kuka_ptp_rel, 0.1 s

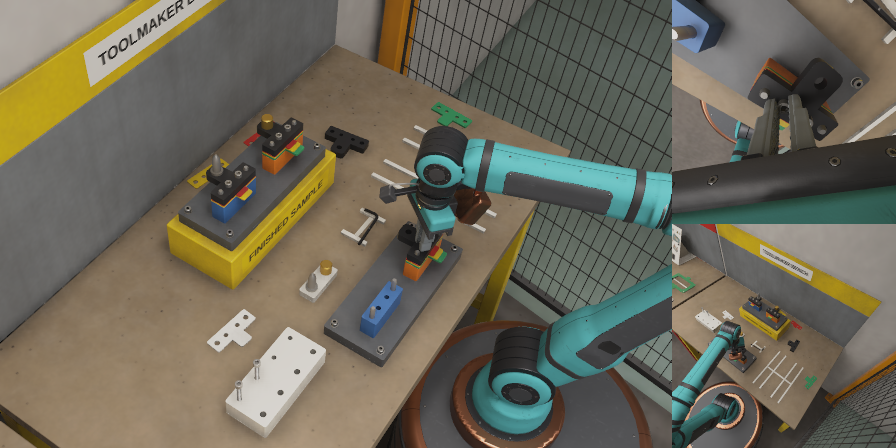R joints -8 -32 126 0 87 147, 330 38 107, 0 0 -100, 66 -75 0, 12. Camera 147 1043 1292, 22 -62 -76, -91 -41 7

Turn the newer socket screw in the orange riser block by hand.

GRIP(25.7)
